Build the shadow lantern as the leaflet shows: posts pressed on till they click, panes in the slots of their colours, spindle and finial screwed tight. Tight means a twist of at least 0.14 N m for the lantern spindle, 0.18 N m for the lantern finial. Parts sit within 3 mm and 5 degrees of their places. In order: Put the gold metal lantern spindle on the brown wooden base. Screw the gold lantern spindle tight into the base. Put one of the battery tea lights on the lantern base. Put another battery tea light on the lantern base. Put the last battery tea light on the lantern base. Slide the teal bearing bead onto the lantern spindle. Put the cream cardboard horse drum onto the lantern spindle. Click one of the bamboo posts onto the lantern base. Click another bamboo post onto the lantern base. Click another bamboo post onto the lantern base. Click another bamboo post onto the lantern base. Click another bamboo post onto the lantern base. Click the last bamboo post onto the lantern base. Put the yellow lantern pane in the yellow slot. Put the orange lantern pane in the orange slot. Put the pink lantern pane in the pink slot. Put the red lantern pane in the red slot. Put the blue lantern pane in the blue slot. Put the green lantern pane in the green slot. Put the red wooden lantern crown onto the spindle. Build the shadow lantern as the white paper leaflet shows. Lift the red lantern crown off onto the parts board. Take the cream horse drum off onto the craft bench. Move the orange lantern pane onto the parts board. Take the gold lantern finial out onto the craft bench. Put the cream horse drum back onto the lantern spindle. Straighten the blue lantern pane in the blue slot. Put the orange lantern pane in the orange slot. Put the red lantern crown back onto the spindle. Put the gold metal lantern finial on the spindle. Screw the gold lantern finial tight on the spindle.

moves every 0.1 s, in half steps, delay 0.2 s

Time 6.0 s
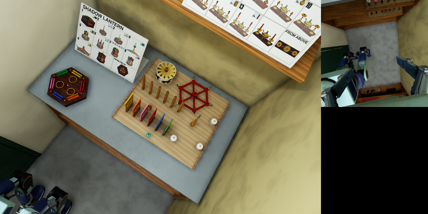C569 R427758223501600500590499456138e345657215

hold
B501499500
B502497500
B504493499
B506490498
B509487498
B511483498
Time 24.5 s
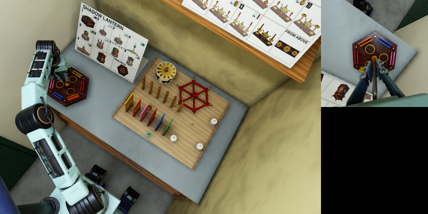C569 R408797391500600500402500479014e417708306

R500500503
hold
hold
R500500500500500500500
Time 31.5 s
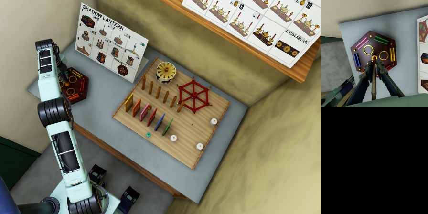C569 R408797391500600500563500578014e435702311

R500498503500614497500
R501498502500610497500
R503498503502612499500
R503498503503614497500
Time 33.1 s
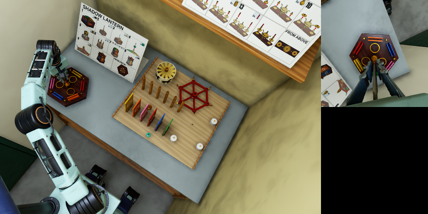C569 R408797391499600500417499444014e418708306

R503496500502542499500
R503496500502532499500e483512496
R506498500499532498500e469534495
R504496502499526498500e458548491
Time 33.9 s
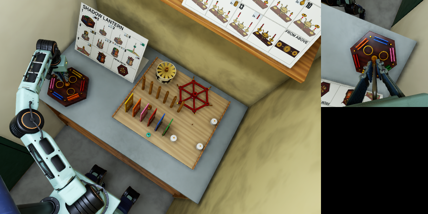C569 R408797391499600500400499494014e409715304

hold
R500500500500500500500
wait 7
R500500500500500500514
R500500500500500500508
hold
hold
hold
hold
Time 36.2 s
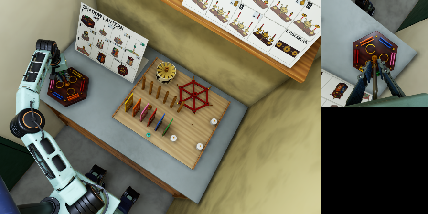C569 R408797391500600500412500452022e411713304

R500498500501390502500
R500500500501386502500
R501500502500388500500
R500498500500390500500
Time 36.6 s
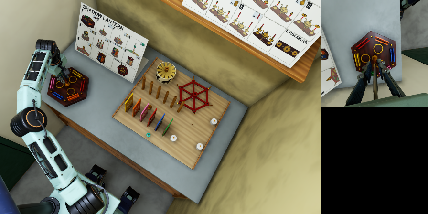C569 R408797391500600501479501402022e414710304

R500498500498390501500e514492504
R499500498498386501500
R500500500500388500500
R500498500500390500500
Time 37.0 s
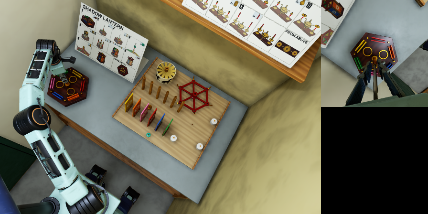C569 R408797391500600500560500420022e417708306

R500500500498388501500
R501500502498386501500e515496505
R500500500500390500500
R499500498500390500500
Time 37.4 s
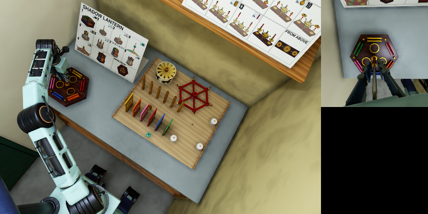C569 R408796391500600499600500494022e421706307

R502500499498386501500
R500500500498388501500
R500500500500390503500
R500500500500388503500e515494503
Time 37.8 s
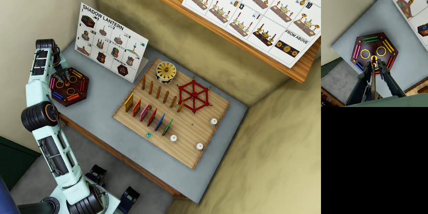C569 R408796391500600499571500571022e425704308

R502500499500390500500
R499502498500388500500
R500500500500390500500
R501500502500388500500
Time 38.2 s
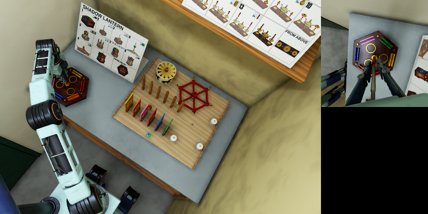C569 R408796391500600500493500600022e429703309

R498500501498386501500
R498500501498390501500
R500500500500390503500e515494503
R500500497500388503500
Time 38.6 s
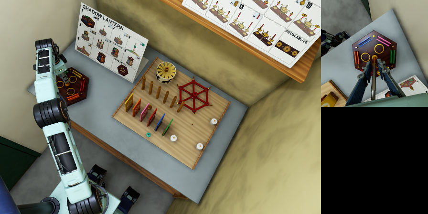C569 R408796391501600500420501560022e434703311

R499500498500390500500
R501500502500414500500
R500500500498442501500
R500502497498458501500e543506516
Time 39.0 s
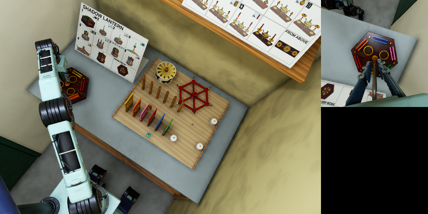C569 R408796391501600500401501486022e438702312

R499502498500464500500e568514524
R503498503501480502500
Re519506507
hold
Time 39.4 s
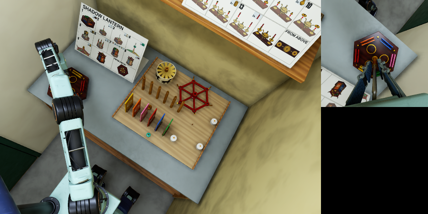C569 R409796391500600500408500462022e447704315

R500500500500500500500
R500500500500500500478
hold
hold
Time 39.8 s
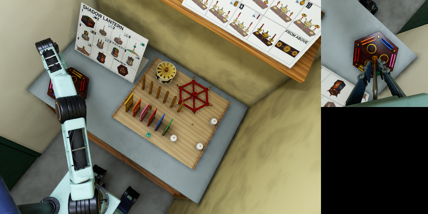C569 R408796391500600500408500461022e448704316

hold
hold
hold
R501500502500506500500
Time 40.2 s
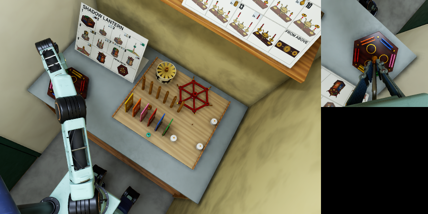C569 R408796391500600500408500462014e448704316

R501500502500538500500
R500500500502574499500
R500500500500596497500
R500502500500606497500
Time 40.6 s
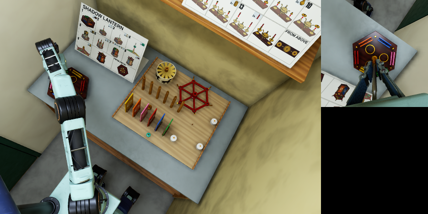C569 R408796391500600500400500490014e447703315

R500502500500610497500
R500502500502610499500
R500502500499612498500
R501502502499610498500
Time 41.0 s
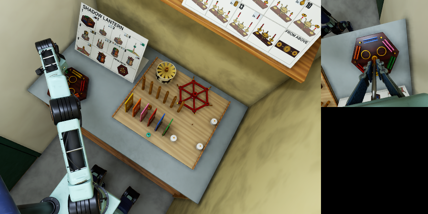C569 R408796391500600500426500567014e443702314

R500504500500614497500
R500504500500612497500
R501504502500612497500
R501504502500612500500
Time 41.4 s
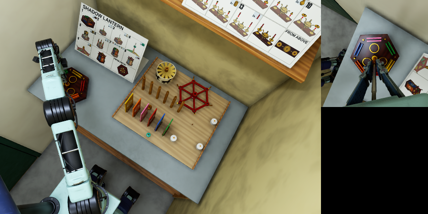C569 R408797391500600500502500600014e438702312

R501504502500610500500
R500504500500610497500
R500504500500612497500e471504491
R501504502500614497500
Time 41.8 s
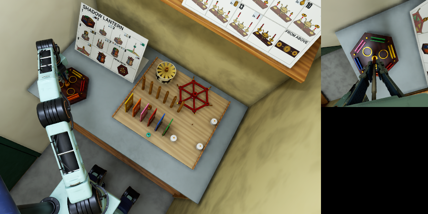C569 R408797391500600500576500565014e434702311

R501504502502612499500
R500504500502610499500
R500504500500612497500
R500504500499610498500
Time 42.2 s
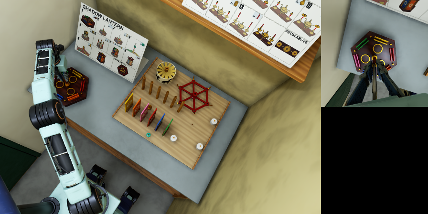C569 R408797391500600500599500484014e429703309

R501504502500614500500
R500504500502612499500
R500504500500610497500
R500504500500612497500e474512494
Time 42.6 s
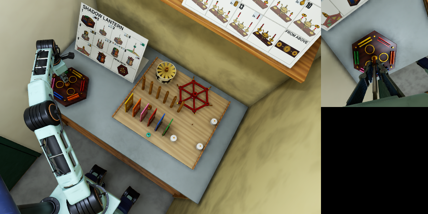C569 R408797391499600500553500415014e425704308

R501504502500610500500
R501504502502612499500
R500504503500612497500
R500504503500612497500
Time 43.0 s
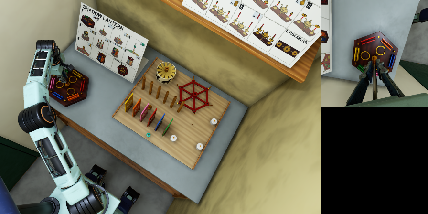C569 R408797391499600500470500405014e421706306

R500502503502612499500
R500502503502606499500
R500502503502578499500e482512497
R500502503502546499500
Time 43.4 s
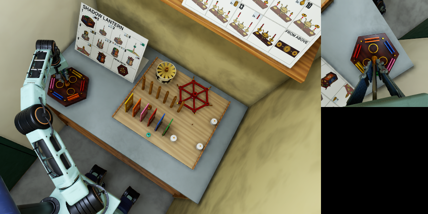C569 R408797391500600500409500459014e417708306

R500502503502532499500e485512497
R504504502499530498500e472530495
R503502503500526500500e455550491
R501502504502514499500
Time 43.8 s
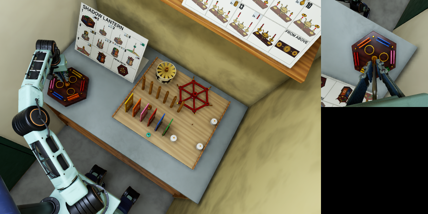C569 R408797391499600499401499488014e413712305

hold
hold
R500500500500500500500
hold
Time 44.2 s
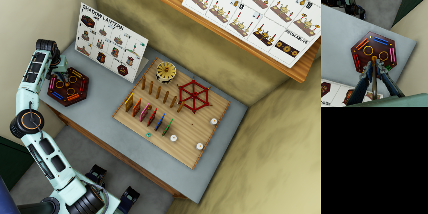C569 R408797391500600499400499495014e409716304

hold
hold
R501500502500498500514
R501500502500500500508
hold
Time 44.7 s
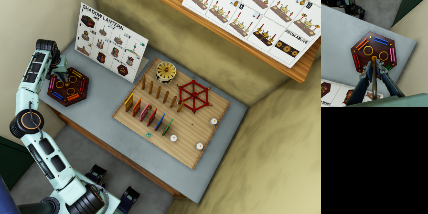C569 R408797391499600499400499495014e409716304

hold
R499502498500494500500
R500502500502464499500
R500500503502428499500
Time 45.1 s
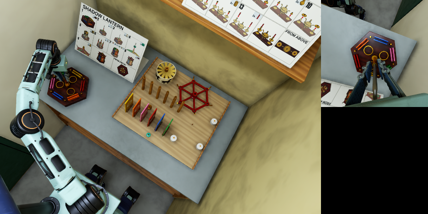C569 R408797391500600499400499494022e409716304

R501500502500406500500
R503500503500394500500e510490502
R501500502501388502500
R500500500501386502500
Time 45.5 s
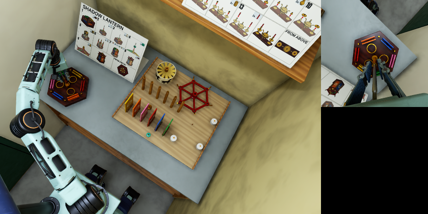C569 R408797391500600500419500442022e411714304

R500500500500390500500
R500500500500388500500e512492505
R498500501498390501500
R500500500498388501500
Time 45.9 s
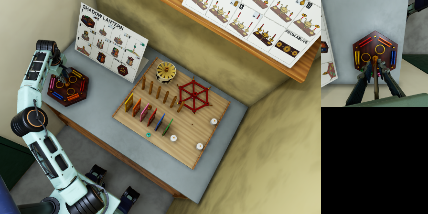C569 R408797391500600501492501400022e414711305

R500500500500388503500
R500502500501388502500
R500500500500388500500e514492504
R500500500500388500500
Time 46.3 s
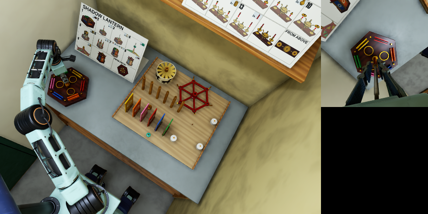C569 R408797391499600500570501428022e419708306

R500500500498388501500
R502500499498388501500
R502500499500390500500e511496504
R499500498500388500500
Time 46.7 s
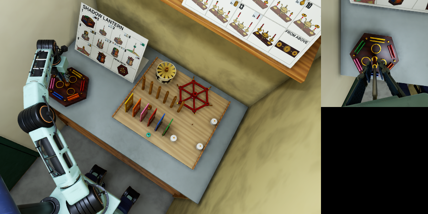C569 R408797391499600499600501506022e423706308

R497500500498390501500
R501500502498390501500
R502500499500388500500
R499500498501390502500e513490502
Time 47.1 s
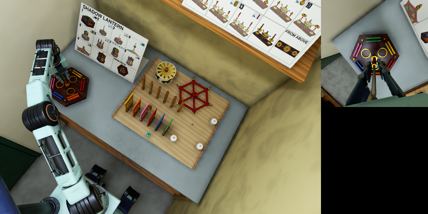C569 R408797391500600499561501580022e426706309

R498500501500388503500
R500502500498388501500
R502500499500388500500
R500500500500388500500
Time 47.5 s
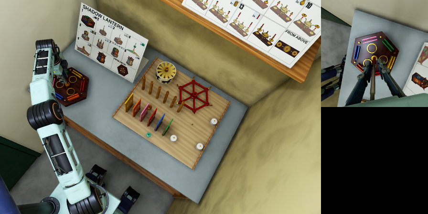C569 R408798391501600499480501598022e430704310

R500500500500388500500e514496504
R500500500498388501500
R499500498500390503500
R501500502500394503500
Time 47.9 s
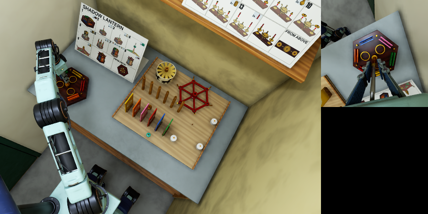C569 R408798391501600500412501548022e434703311

R500500500500416500500
R499502498500446500500
R500502497498458501500e546506516
R500500500500466500500e570516527
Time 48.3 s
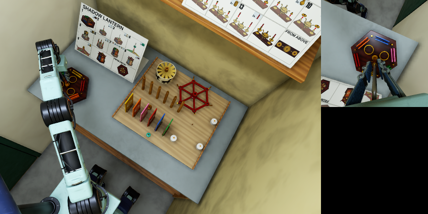C569 R408798391501600501402501480022e438703312

R501496504501482502500
R498498501
hold
hold
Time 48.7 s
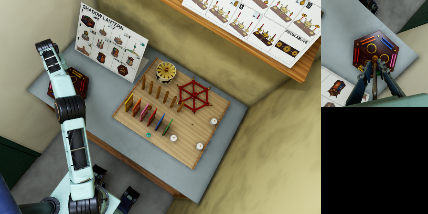C569 R408797391500600501408501461022e447705316

R500500500500500500478
hold
hold
hold
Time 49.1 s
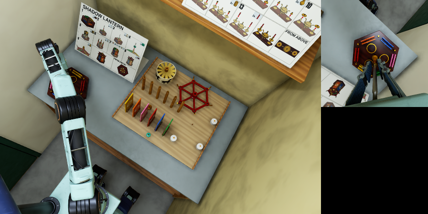C569 R408797391500600501408501461018e447704316

R503500500500510500500
R503500500499542498500
R503500500499576498500
R502500499500598497500
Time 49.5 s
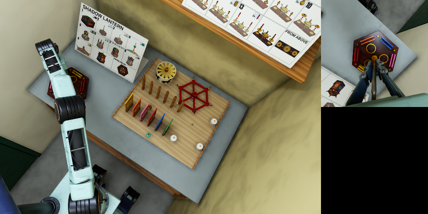C569 R408797391500600501405500468014e447705315

R503500497500608497500
R503500497500612497500
R502500499499614498500
R500500497499614498500
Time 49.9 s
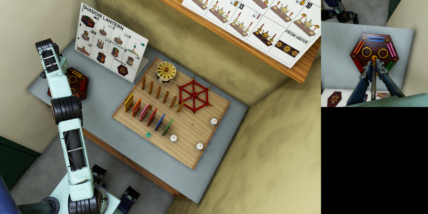C569 R408797391500600500409500541014e443703314

R500500497500610497500
R500500497500612497500
R499500498499614498500
R499500498500614500500
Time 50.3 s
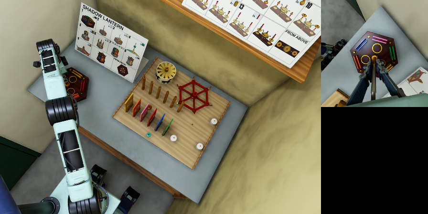C569 R408798391500600500472500596014e439703312

R497500500500610500500
R498500501499612498500
R498500501500612497500
R498500501502612499500
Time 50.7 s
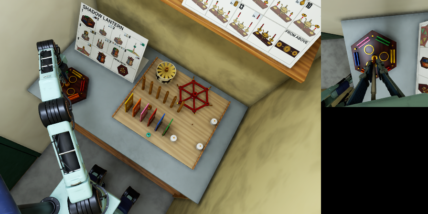C569 R408798391499600500556501583014e435703311

R500500503502612499500
R500500503502612499500
R500500503502614499500e472502489
R501500504502612499500
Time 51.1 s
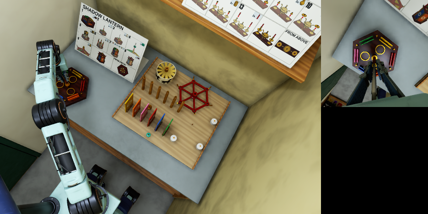C569 R408798391500600500599501512014e430703310

R503500503500612497500
R503498503500614497500
R503498503502614496500
R503498503502612496500
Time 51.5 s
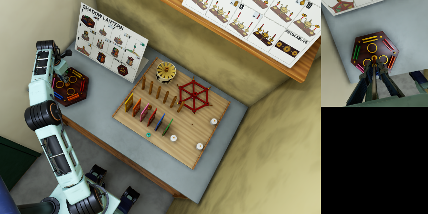C569 R407798391499600500574500433014e425704308

R504498502502608499500
R504498502502590499500
R503498500500574497500
R501498502500558497500
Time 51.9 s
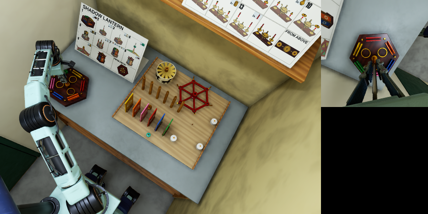C569 R408798391500600500501500400015e422705307

R501498502500544500500
R501498502501524502500
hold
hold
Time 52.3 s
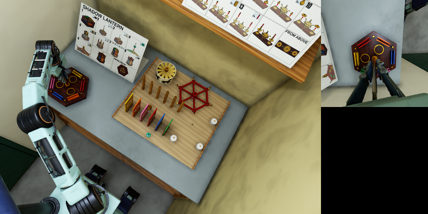C569 R408798391500600500462500407014e420706307

R501498502500500500526
hold
hold
hold
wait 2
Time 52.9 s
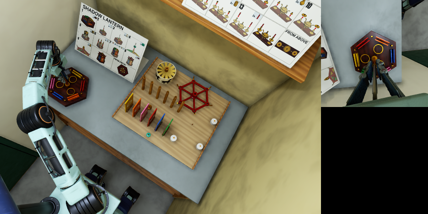C569 R408798391500600500461500408016e420706307

hold
hold
R500502500499496498500
R500500500499480496500
